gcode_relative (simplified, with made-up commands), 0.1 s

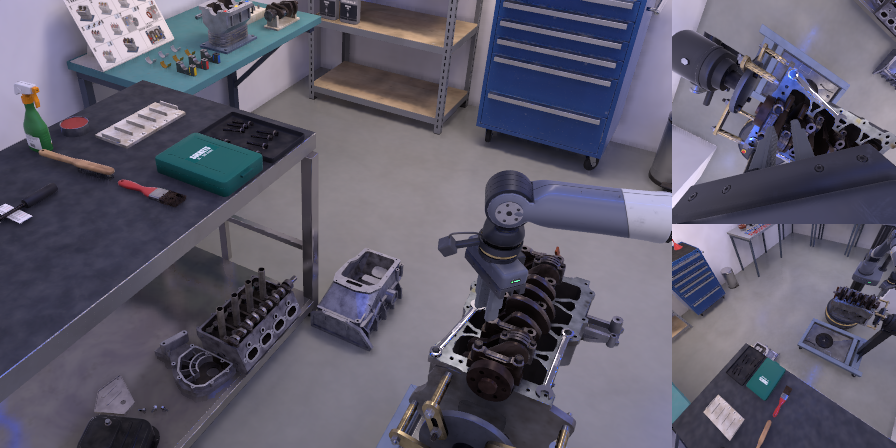R 633 177 1085, 0 0 -100, 75 -66 0, 22. Base. Camera 480 1025 1864, 37 -71 -60, -88 -48 2

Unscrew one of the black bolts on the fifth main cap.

G91 G1 X-0.6 Y2.5 Z-4.7 A0.0 B0.0 C0.5 S22.4
